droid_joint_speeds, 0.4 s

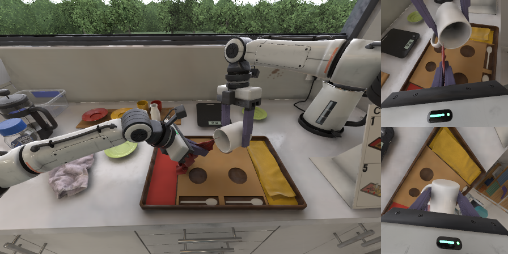R joints 107 20 -110 63 118 -100 102, 509 -172 125, -28 -6 -96, -85 -45 28, 76. L joints 71 30 -77 104 70 -52 6, 502 -67 73, 29 -66 -70, -92 -40 0, 4. Torso joints 334. Base. Head -3 39. Camera 156 -5 464, 78 -4 -63, -5 -100 0

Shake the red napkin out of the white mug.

[0.00, 0.00, 0.00, 0.01, 0.00, 0.00, 0.00, 0.71, 0.01, 0.00, -0.05, 0.10, -0.10, 0.01, 0.15, 0.99, 0.003, 0.000, 0.000, 0.000, 0.00, 0.00]
